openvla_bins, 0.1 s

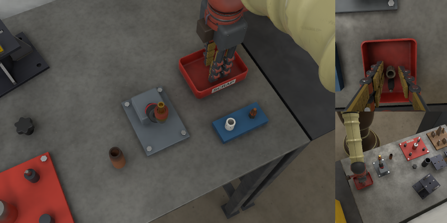R 104 -104 811, 1 44 90, -44 -81 40, 31. Camera 714, -1 -44 -90

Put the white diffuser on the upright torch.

128 127 125 128 128 128 61
